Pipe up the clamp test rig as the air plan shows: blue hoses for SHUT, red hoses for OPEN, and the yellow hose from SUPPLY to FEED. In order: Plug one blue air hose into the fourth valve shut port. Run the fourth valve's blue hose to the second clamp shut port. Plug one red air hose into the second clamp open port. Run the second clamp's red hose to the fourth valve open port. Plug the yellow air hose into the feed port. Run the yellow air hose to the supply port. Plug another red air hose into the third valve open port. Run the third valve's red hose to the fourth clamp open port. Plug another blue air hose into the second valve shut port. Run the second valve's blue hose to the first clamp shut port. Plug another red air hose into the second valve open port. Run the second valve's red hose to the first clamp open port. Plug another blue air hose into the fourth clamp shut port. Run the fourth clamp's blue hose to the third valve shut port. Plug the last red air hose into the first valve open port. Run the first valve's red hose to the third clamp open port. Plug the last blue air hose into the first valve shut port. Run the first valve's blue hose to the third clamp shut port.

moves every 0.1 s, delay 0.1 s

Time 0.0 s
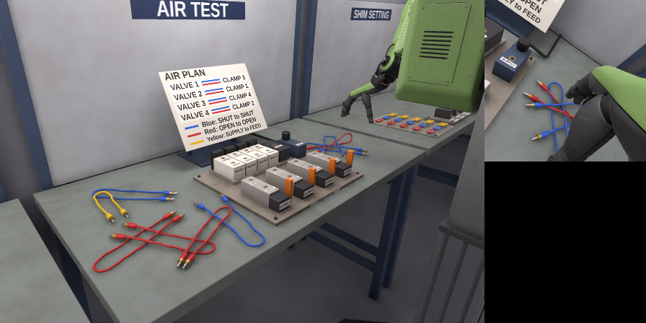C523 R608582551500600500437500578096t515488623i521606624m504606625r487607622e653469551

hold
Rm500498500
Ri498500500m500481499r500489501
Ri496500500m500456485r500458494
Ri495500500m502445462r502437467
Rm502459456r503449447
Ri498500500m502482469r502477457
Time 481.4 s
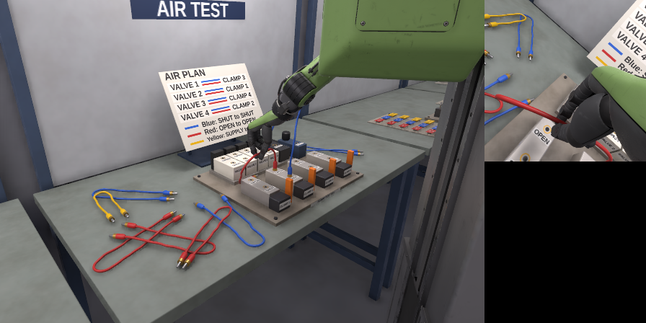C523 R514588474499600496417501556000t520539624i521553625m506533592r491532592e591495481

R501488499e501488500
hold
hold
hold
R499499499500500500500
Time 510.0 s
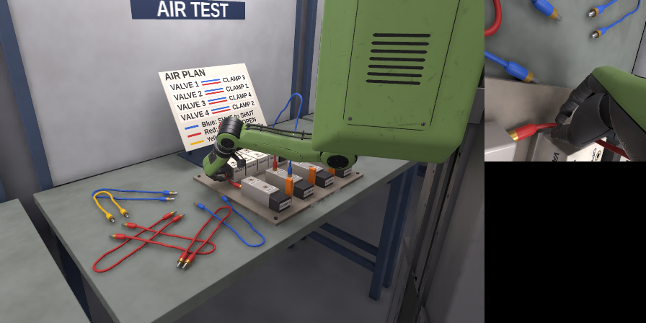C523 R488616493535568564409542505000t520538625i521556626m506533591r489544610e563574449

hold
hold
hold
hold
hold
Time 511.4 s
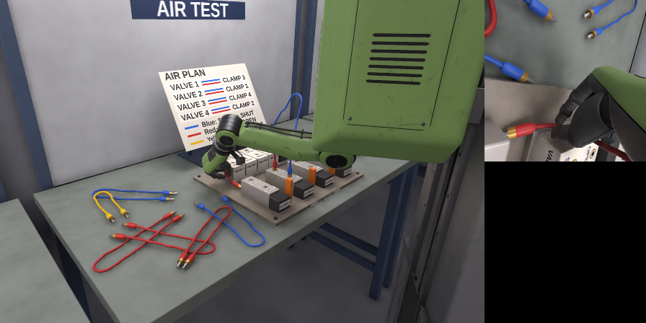C523 R487613493535568564409542505000t520538625i521556626m506533591r490540607e563574449

R496485500501501500500
R496483500
R497483499501501500500
R498484499
R499486500501500499500
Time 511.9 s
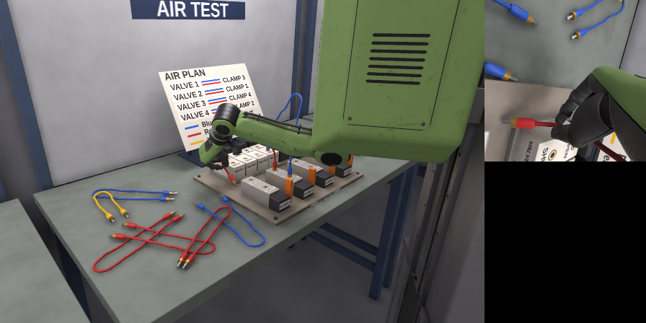C523 R485604492536567565409541507000t520538625i521556626m506533591r490540606e560573451

R499487500501500499500
R499489500
R499491500
R500492500
R500494500500500500500
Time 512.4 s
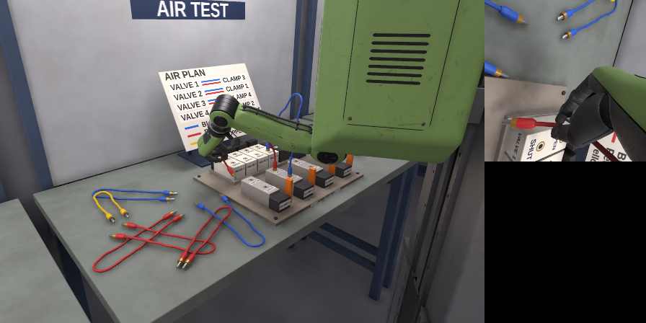C523 R485598492536565566410542508000t520538625i521556626m506533591r490540606e558573452

R500496500
hold
R500499500
hold
R500500500500500500500
hold
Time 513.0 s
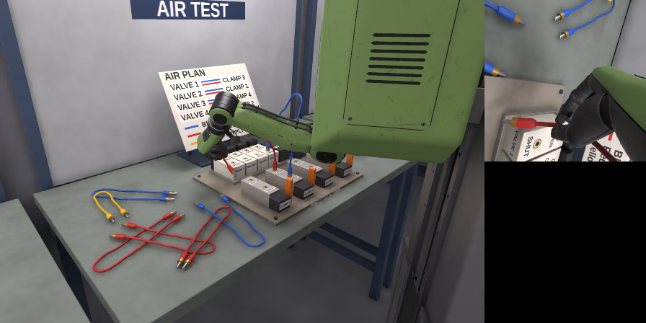C523 R485597492537565566410542508000t520538625i521556626m506533591r490540606e558572453

hold
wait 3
R501496498500501501500
R501493497500503502500
R500489498500504503500
R499484500501504505500
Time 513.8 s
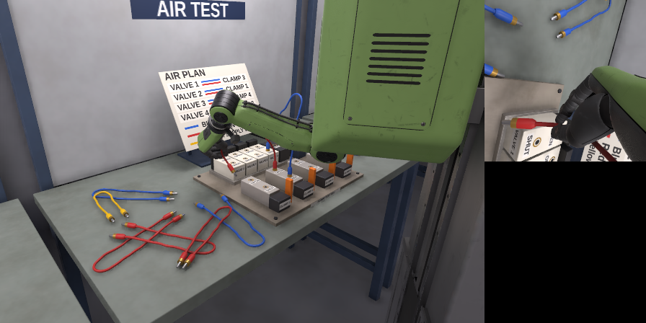C523 R485595492537566565409540511000t520538625i521556626m506533591r490540606e558572453

R499479502502505506500
R500476506503505506500
R503474511504506506500
R505472515506507507500
R506473518507507508500
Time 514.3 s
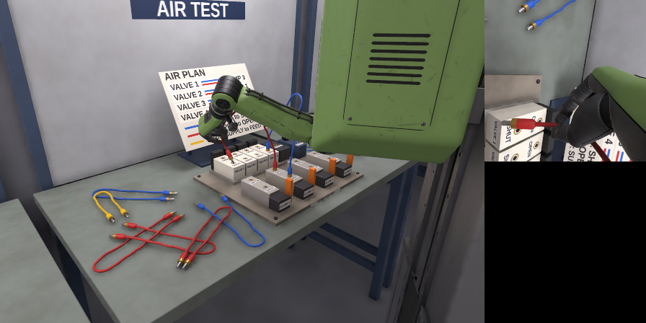C523 R486583495536566565407528522000t520538625i521556626m506533591r490540606e558568459

R508475519507506508500
R510478520507506508500
R511481522507507508500
R512484523506508507500
R514487524506509506500
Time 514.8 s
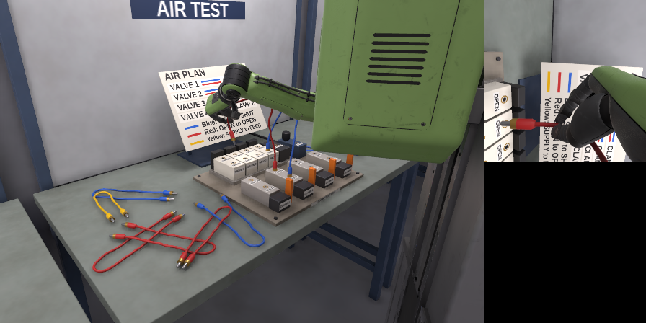C523 R490571506535563569408510537000t520538625i521556626m506533591r490539606e565556470

R516489525506509505500
R517490526506510504500
R518491527505510504500
R518493527505511504500
R518495527505511503500
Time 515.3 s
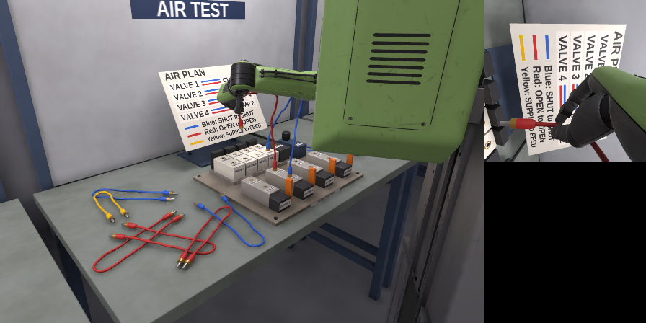C523 R499565520542559569416497554000t520538625i521556626m506533591r490539606e572541480

R518496527505510503500
R517496525505509503500
R516497522504508502500
R515498519504507501500
R514498516503506501500
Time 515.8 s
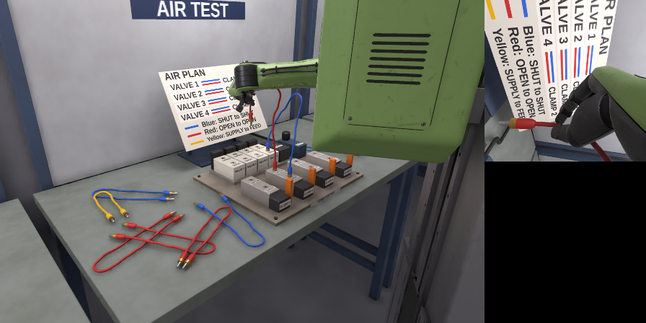C523 R509564534551556566427487567000t520538625i521556626m506533591r490539606e575530484

R512498514503505502500
R510499512502504502500
R508499510502504501500
R507500507502503501500
hold
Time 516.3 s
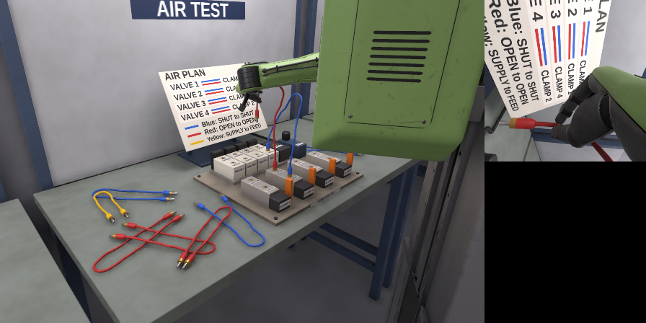C523 R515563541555554564434482573000t520538625i521556626m506533591r490539606e576524486

R501499501
hold
hold
hold
R500500500499500500500
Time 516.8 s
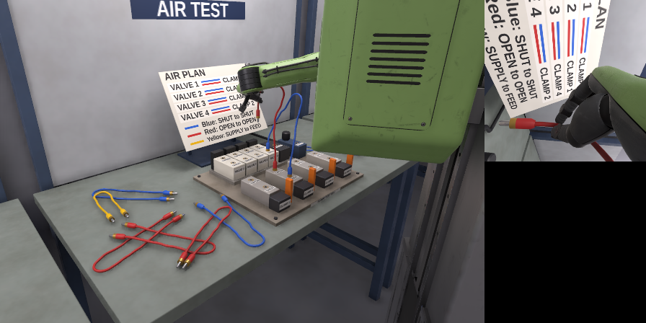C523 R515563542556553564434481573000t520538625i521556626m506533591r490539606e576523486

R500505500
R500513499e501511499
R500519499e500519500
R499521500e500523500
R499517500e499519500
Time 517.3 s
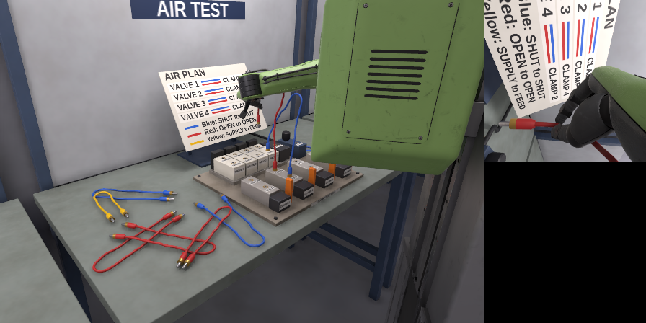C523 R515569541556554563434482573000t520538625i521556626m506533591r490539606e576528486

R499509500
hold
hold
hold
hold
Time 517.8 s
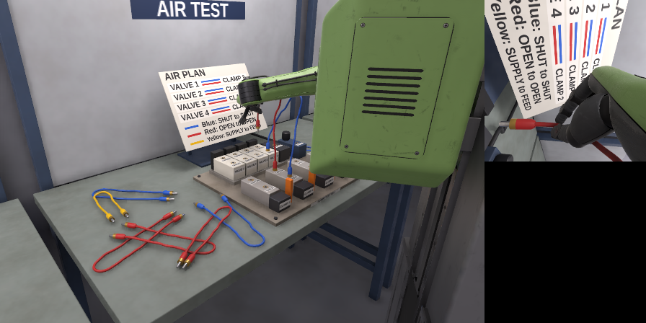C523 R515573542556554563434482573000t520538625i521556626m506533591r490539606e576533486

hold
R500504500e500505500
R500511499e500512500
R500518499e500518500
R499521500e500521500
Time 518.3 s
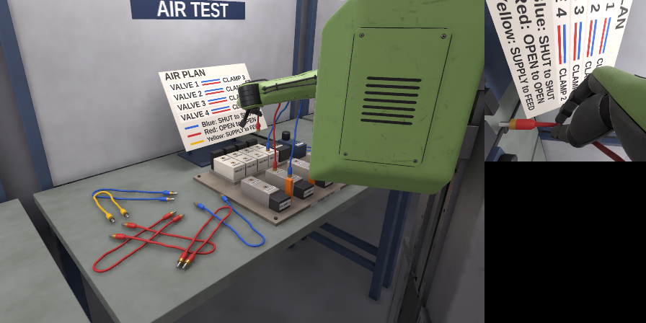C523 R515576541556554563434482573000t520538625i521556626m506533591r490539606e576535486

R499520500e500522500
R499514500e500516500
hold
hold
hold
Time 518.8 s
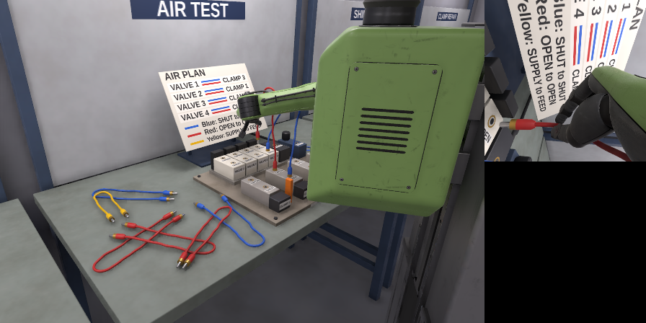C523 R515584542556554563434482573000t520538625i521556626m506533591r490539606e576544486

hold
hold
R501500500501499501500
R501500499503498501500
R501501499503496501500
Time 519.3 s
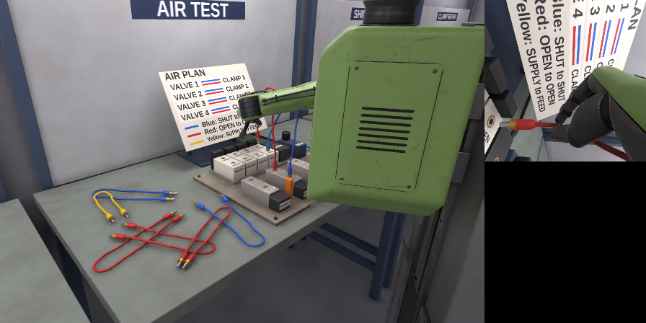C523 R515584542555553565434480572000t520538625i521556626m506533590r490539606e576543486

R500503499502495501500
R500506500501496501500
R500506500500497501500
R500505500500498501500
R500504499500498500500
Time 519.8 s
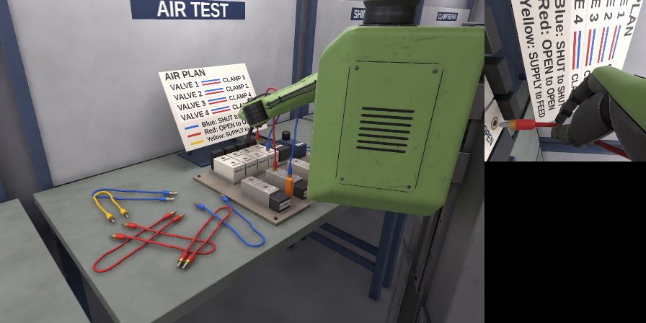C523 R515586542549552570429477567000t520538625i521556626m506533590r490539606e576533488

hold
hold
hold
hold
R499501500
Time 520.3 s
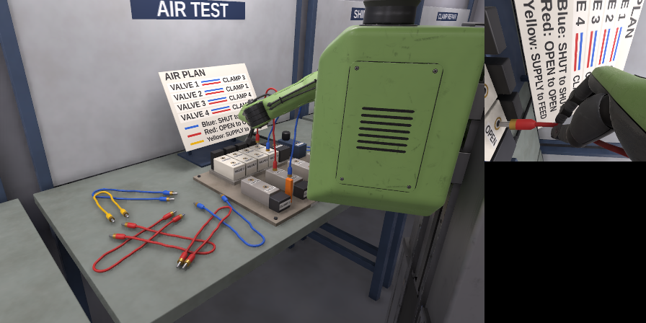C523 R515586542548552571428477566000t520538625i521556626m506533590r490539606e576532489

R499501500500499500500
R499501500
R500501500
R500501500500499501500
hold
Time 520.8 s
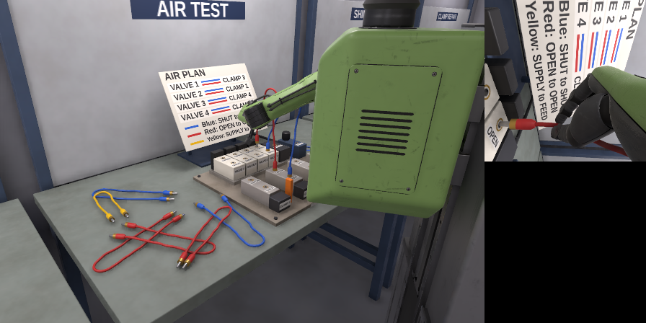C523 R515587542547552571428477565000t520538625i521556626m506533590r490539606e576532489

hold
hold
hold
hold
R501501499
R501504499
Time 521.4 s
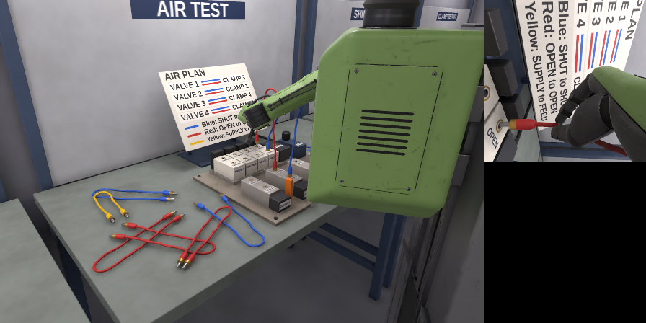C523 R515587542547552571427476565000t520538625i521556626m506533590r490539606e575531489

R500506500e501507500
R499504500
hold
hold
hold
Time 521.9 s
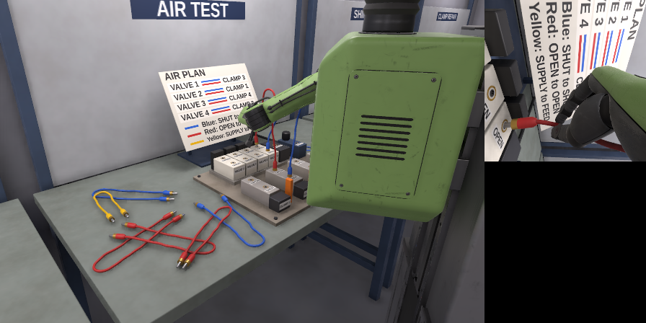C523 R515589542546552571427476565000t519538625i521557626m506533590r490539606e575532489

hold
hold
hold
Rt500498500i500503500r500503505
hold
hold
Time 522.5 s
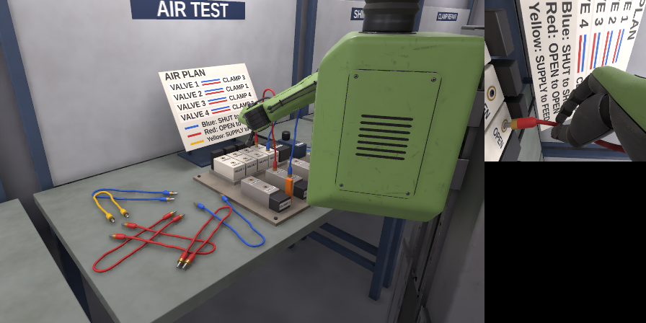C523 R515589542546552571427476565000t520537625i521558626m506533591r490540608e575532489

Ri500501499r500501501
hold
hold
hold
hold
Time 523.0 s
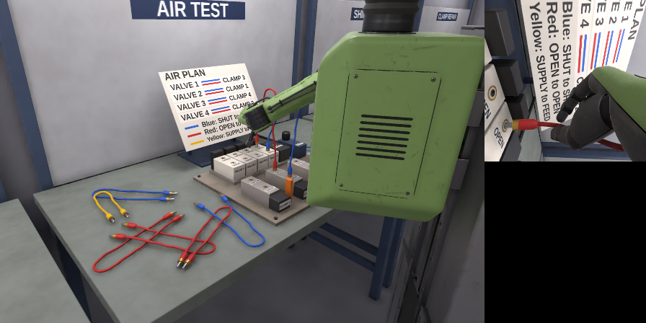C523 R515589542546552571427476565000t520536625i521560625m506533591r490542610e575532489

hold
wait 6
R501501499
hold
R501501498
R501501498
